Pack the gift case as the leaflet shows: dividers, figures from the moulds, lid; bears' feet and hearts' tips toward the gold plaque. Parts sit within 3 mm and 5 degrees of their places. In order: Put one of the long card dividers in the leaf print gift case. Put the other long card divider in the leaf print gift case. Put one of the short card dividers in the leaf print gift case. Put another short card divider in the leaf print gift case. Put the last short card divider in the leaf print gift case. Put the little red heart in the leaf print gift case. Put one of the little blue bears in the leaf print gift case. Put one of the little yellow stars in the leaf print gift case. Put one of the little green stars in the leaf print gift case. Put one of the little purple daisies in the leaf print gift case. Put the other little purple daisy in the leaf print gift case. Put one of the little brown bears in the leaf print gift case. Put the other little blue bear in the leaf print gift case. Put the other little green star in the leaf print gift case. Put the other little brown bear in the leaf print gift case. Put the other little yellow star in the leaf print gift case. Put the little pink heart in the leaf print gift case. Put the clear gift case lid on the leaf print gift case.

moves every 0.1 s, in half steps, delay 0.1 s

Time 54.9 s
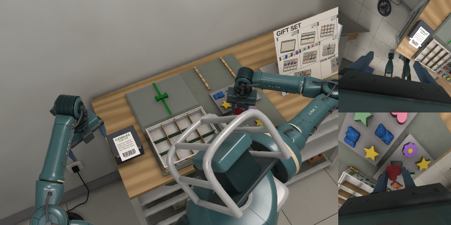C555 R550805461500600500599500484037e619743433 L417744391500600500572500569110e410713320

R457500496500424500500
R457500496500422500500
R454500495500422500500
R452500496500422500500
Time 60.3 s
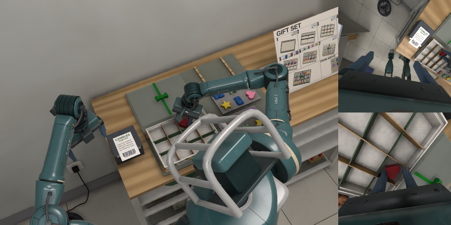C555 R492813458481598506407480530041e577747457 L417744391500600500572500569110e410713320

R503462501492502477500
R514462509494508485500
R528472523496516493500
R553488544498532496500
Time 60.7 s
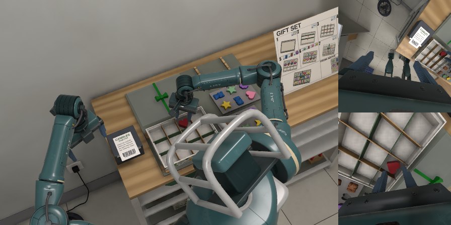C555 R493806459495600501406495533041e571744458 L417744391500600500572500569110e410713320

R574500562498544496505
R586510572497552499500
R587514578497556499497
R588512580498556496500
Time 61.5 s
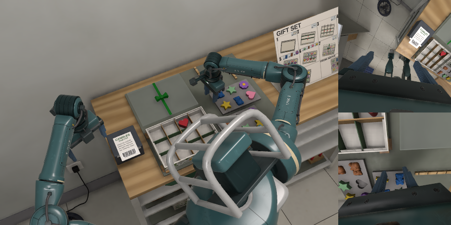C555 R526807486499600500448500586043e592745452 L417744391500600500572500569110e410713320

R540512533
R517506516500502500500
hold
R500500500
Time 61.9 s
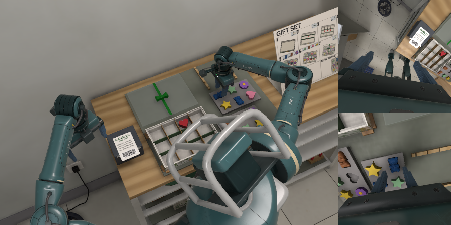C555 R535810494500600500459500591043e595745450 L417744391500600500572500569110e410713320

hold
hold
R499508498
R499518498e497494504
R499530498e493496504
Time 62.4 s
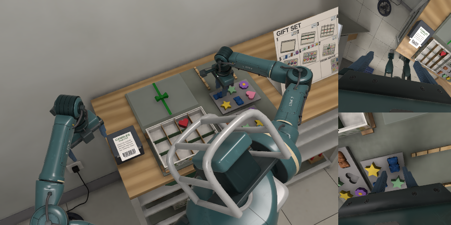C555 R535811494500600500459500591043e596745450 L417744391500600500572500569110e410713320

R497532499500502500500e496506500
R499526498
R500512500500500500478
R498500501
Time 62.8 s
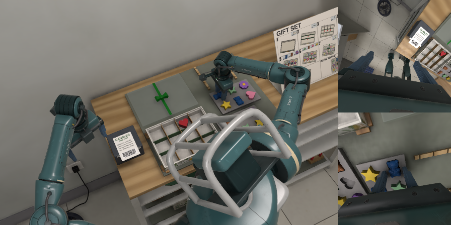C555 R535816494500600500460500592042e595746451 L417744391500600500572500569110e410712320

hold
R500496500
R500494500
R503482501
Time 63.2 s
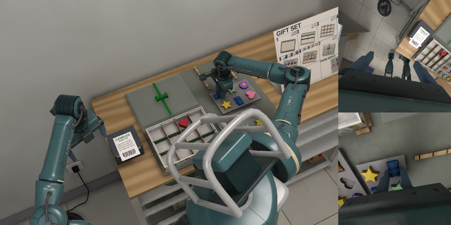C555 R535816494500600500459500591028e594746451 L417744391500600500572500569110e410713320

R500468500500502500500
R493452495500508500490
R481446485500516500500
R461460469500534500500
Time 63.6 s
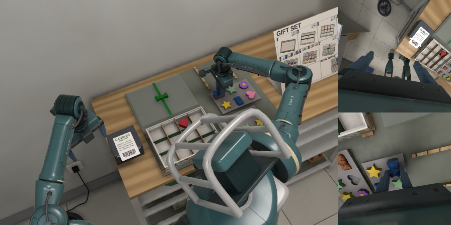C555 R534808493500600500463500593028e595744450 L417744391500600500572500569110e410713320

R443482453500552500500
R426496442499564498500
R417500434500572500500e453496518 Le502500499
R415502430500576500500
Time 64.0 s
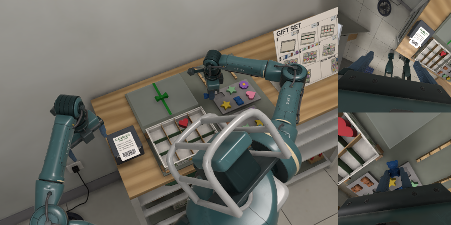C555 R521805483500600500501500600028e591744452 L417744391500600500572500569110e410713320

R418500433500578500500
R418504433498578501500
R418506433498578501500
R418504428500578500500
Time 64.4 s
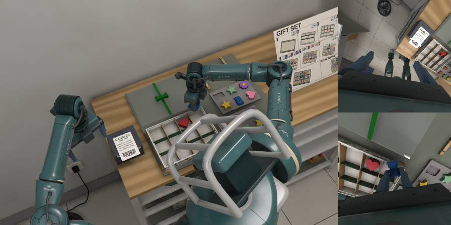C555 R504805469500600500554500584028e579744456 L417744391500600500572500569110e410712320

R420500427500576500500e423494510
R421502429500566500500e423494505
R426506438501550502500e423504501
R442512452500530500500e440510498
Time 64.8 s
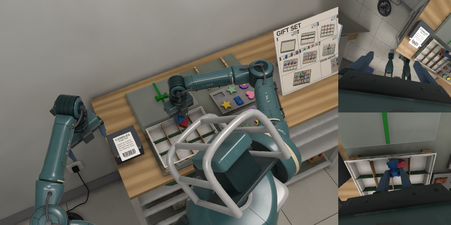C555 R487806454500600500587500549028e564743458 L417744391500600500572500569110e410712320

R463510470
R483504486
R494502494
R500502500501502502500
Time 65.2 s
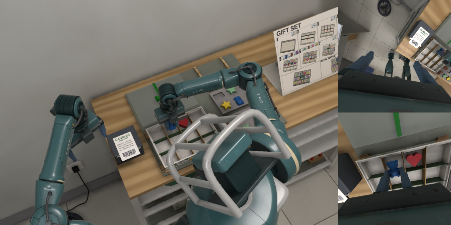C555 R480807448500600500591500541028e554745458 L417744391500600500572500569110e410712320

hold
hold
hold
R498514501499498498500
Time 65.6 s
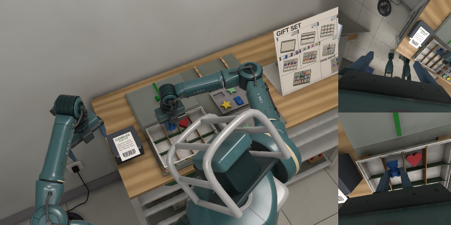C555 R480808448500600500592500540028e554745458 L417744391500600500572500569110e410712320

R498528501
R501536502
R502534504
R501528502
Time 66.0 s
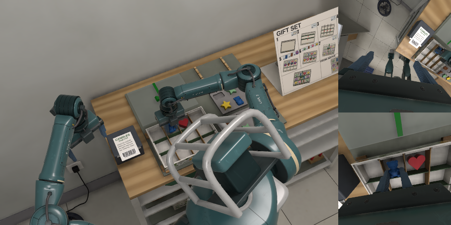C555 R480813449500600500591500541028e554747458 L417744391500600500572500569110e410712320

R498518501
hold
hold
R500500500
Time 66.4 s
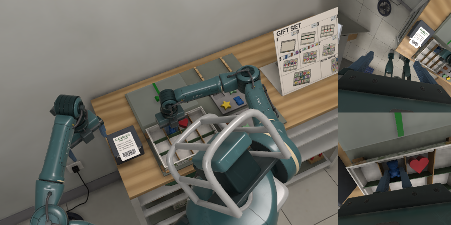C555 R480816449500600500591500541028e553749457 L417744391500600500572500569110e410712320

hold
R500500500500500500515
R500500500500500500507
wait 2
R500498500
R500490500
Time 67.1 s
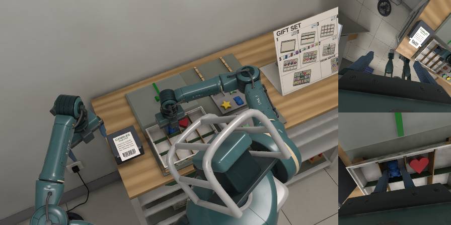C555 R480816449500600500591500541035e553749457 L417744391500600500572500569110e410712320

R500476500
R500460500
R503450501
R517456507
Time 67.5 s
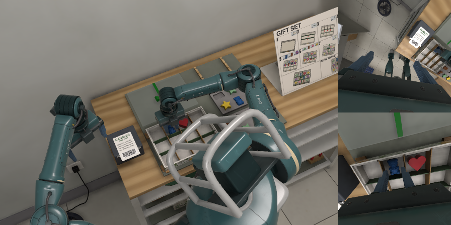C555 R480812449500600500591500541035e554747458 L417744391500600500572500569110e410712320

R536468517
R563484528
R584494539500500500506
R600504542
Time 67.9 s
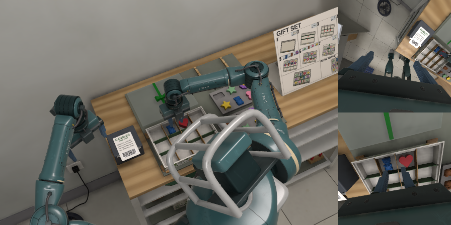C555 R487805452500600500591500541035e562744458 L417744391500600500572500569110e410712320

R604510542500502500500
R605510543e604496478
R603506544e594494472
R603504544e589496468
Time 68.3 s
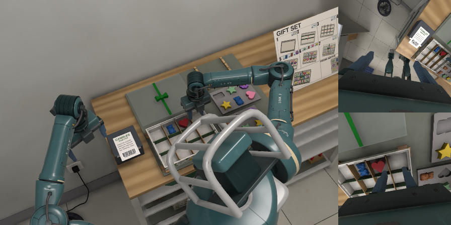C555 R508806461500600500592500540041e583744455 L417744391500600500572500569110e410712320

R599504544
R597506545
R593512543
R573514534
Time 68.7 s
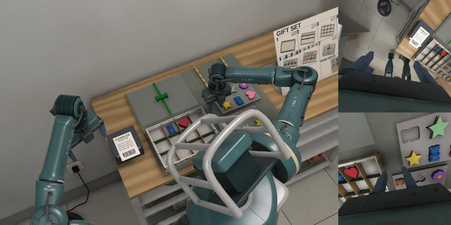C555 R530807470500600500592500540041e601744447 L417744391500600500572500569110e410713320

R546510523
R522506511
hold
R500500500500502500500
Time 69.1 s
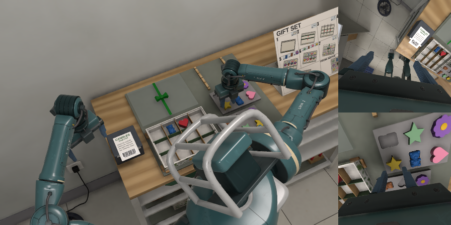C555 R541809475500600500591500540041e608744443 L417744391500600500572500569110e410713320

R500500500
hold
hold
R500508500
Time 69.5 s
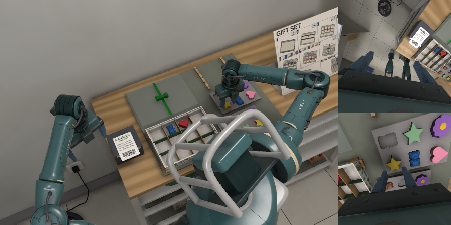C555 R541809475500600500592500540041e608744443 L417744391500600500572500569110e410712320

R500518500
R499528503
R500532504500502500500
R499526503
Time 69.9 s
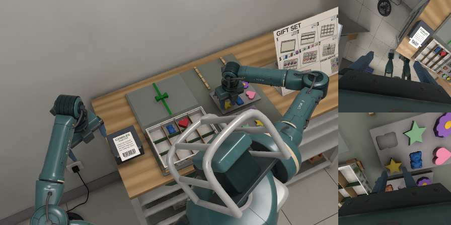C555 R541813476500600500592500539041e607744443 L417744391500600500572500569110e410712320

R498514501500500500478
hold
R498498501
hold
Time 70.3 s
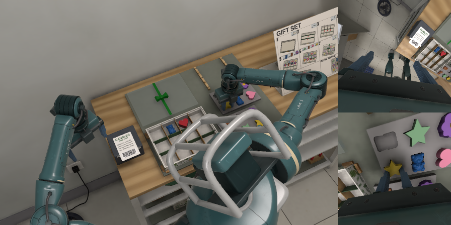C555 R541816476500600500592500539027e607745444 L417744391500600500572500569110e410712320

R500494500
R502484499
R500470500
R494456497500500500490
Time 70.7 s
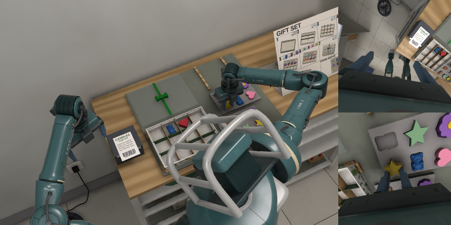C555 R541814476500600500592500539026e607745444 L417744391500600500572500569110e410712320

R482450492
R456462481
R427484469
R409498458500498500500e435496540
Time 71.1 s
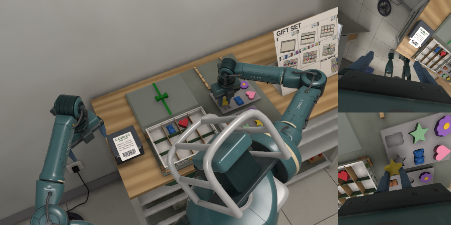C555 R534805473500600500592500539026e605744445 L418744391500600500572500569110e410712320

R406504456e430494538
R407508457
R417512463
R440512473
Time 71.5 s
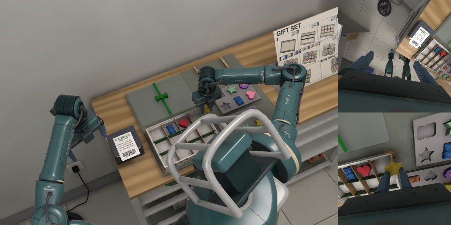C555 R515806464500600500592500540026e591743452 L417744391500600500572500569110e410712320

R463508481
R484504491
hold
hold
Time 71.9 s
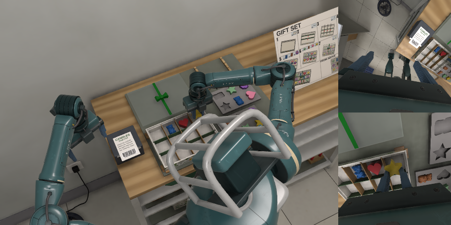C555 R508808461500600500592500540026e582744455 L417744391500600500572500569110e410712320

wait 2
R504512498
R505524497
R505532497
R503534496
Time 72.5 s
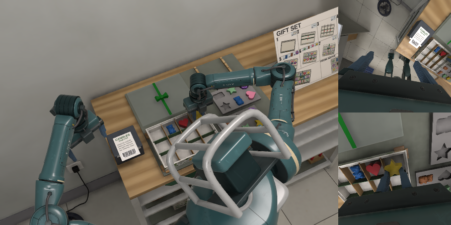C555 R508810461500600500592500540026e583745455 L417744391500600500572500569110e410712320

R500528500
R499518503
hold
R500502500
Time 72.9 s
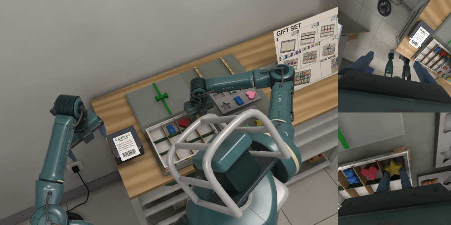C555 R509816461500600500592500540026e582747455 L417744391500600500572500569110e410712320

hold
hold
R500500500500500500515
R500500500500500500507
hold
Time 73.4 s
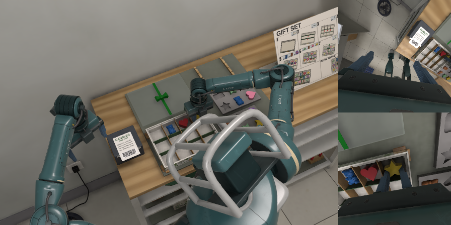C555 R509816461500600500592500540031e582747455 L417744391500600500572500569110e410712320

hold
R500494500
R499484498
R499470498
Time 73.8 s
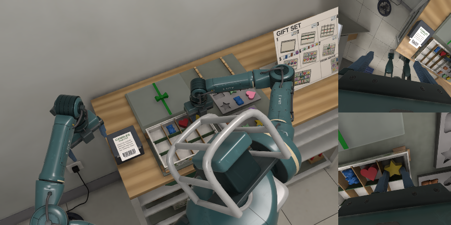C555 R509816461500600500592500540033e582747455 L417744391500600500572500569110e410712320

R502454499
R510452506
R520464516
R540482535
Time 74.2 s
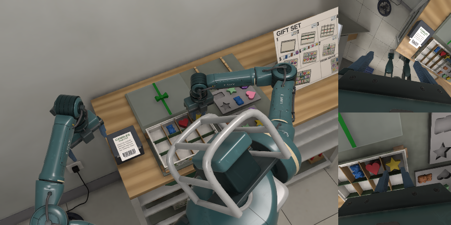C555 R509808461500600500592500540033e584745455 L417744391500600500572500569110e410712320

R560494556
R575504571500500500508
R581510574
R583510573
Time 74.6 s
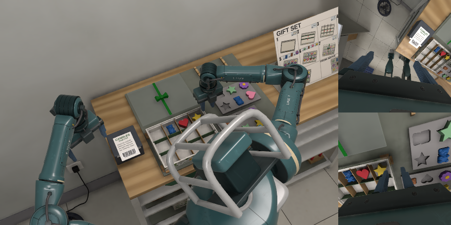C555 R521806471500600500592500540033e593744451 L417744391500600500572500569110e410712320

R585508573
R582508572
R580510573
R565510561
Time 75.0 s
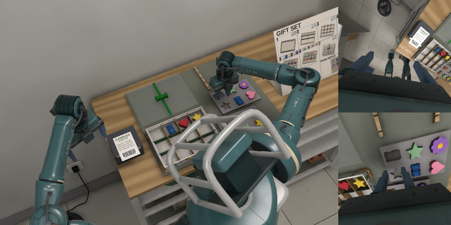C555 R538807487499600500592501540040e602745447 L417744391500600500572500569110e410712320

R546510543e505494497 Le500500500
R524508523
hold
hold
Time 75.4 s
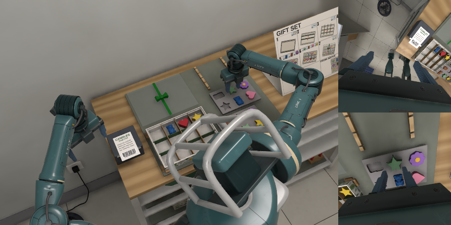C555 R548809496499600500592501540041e603744446 L417744391500600500572500569110e410712320

hold
hold
R500500500
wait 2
R500510500500502500500
R500520500
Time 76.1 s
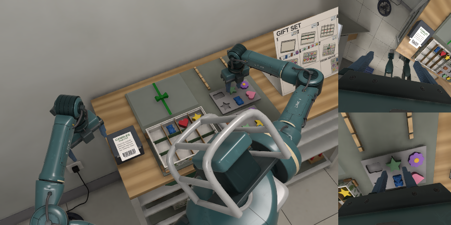C555 R549810496500600500592500540041e603744446 L417744391500600500572500569110e410712320

R500528500
R498530501
R498522501
R498510501500500500478
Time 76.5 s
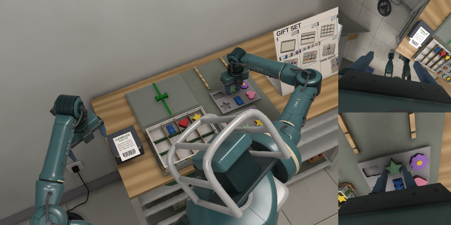C555 R549815497500600500592500539041e603745446 L417744391500600500572500569110e410712320

hold
R500498500
hold
R500494500
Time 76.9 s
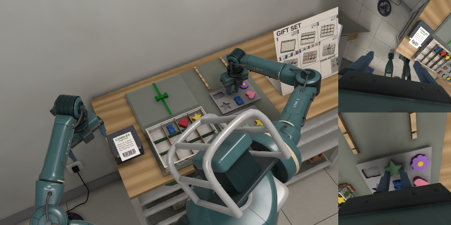C555 R548816497500600500592500539026e602745447 L417744391500600500572500569110e410712320

R500482500
R497466499500500500490
R487450493
R474444485
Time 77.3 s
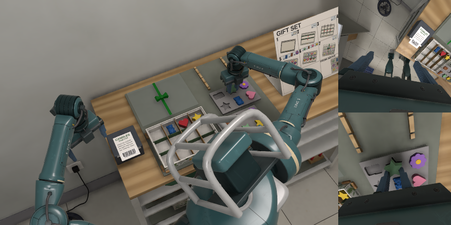C555 R548811497500600500592500539026e603744446 L417744391500600500572500569110e410712320

R449462468
R426484451
R413500440
R409504437
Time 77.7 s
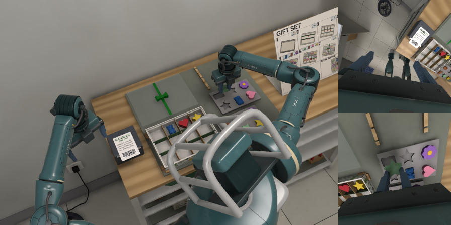C555 R536804489500600500592500539026e600743448 L417744391500600500572500569110e410712320

R409504436e450496525
R410500435e445494525
R409500436e438496524
R408502438
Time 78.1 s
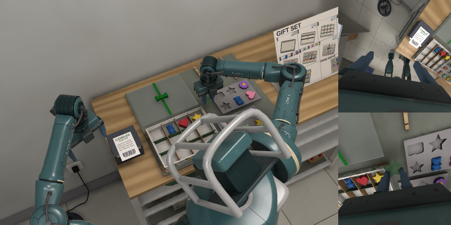C555 R517805475500600500592500539026e590743453 L417744391500600500572500569110e410712320

R409500440
R405498438500498500500
R407498437
R407498437
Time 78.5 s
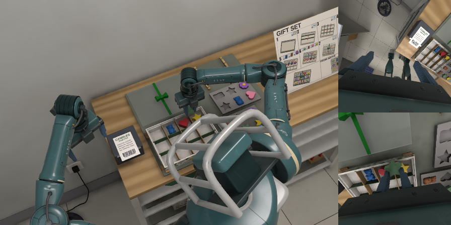C555 R498805463500600500592500540026e575743457 L417744391500600500572500569110e410712320

R407498437
R406500439e408496497
R411504444
R417506447
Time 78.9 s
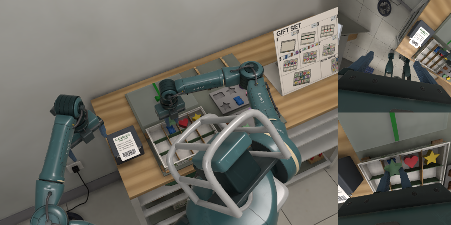C555 R478805450500600500592500540026e555744458 L417744391500600500572500569110e410712320

R437510459
R459510474
R481506490
R494502497
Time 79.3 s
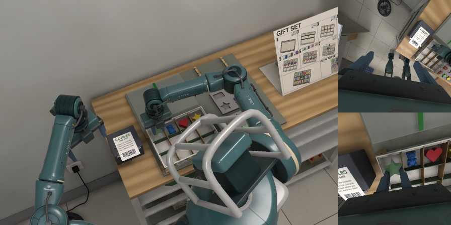C555 R466807442500600500592500540026e541745455 L417744391500600500572500569110e410712320

hold
hold
hold
R500514500
R499530498
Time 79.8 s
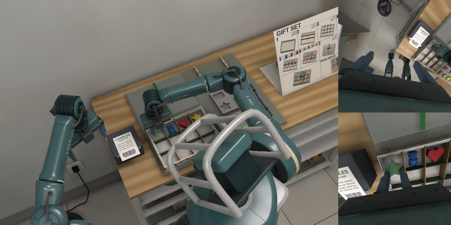C555 R466807442500600500592500540026e540745455 L417744391500600500572500569110e410712320

R499538498
R500536500
R500528500
R502520499
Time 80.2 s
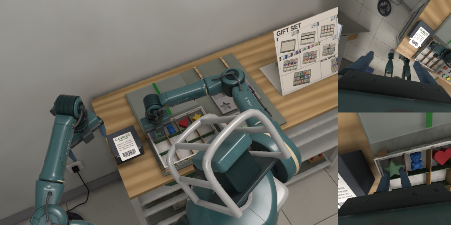C555 R466814442500600500592500540026e539748455 L417744391500600500572500569110e410712320

R500510500
hold
hold
hold
R500500500500498500515
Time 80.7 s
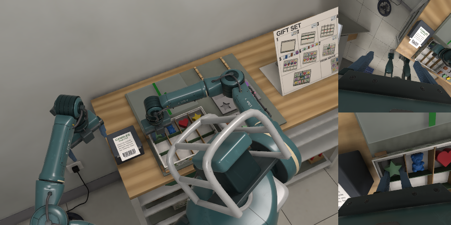C555 R466816442500600500592500540026e539750454 L417744391500600500572500569110e410712320

R500500500500498500507
hold
hold
R500494500
R500484500
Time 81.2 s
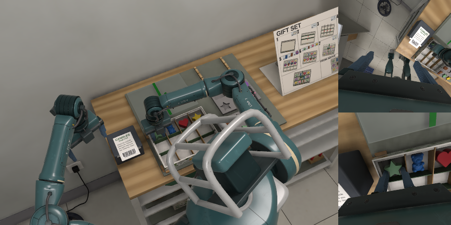C555 R466816442500600500591500541033e539750454 L417744391500600500572500569110e410712320

R500468500
R500454500
R510450506
R525460516
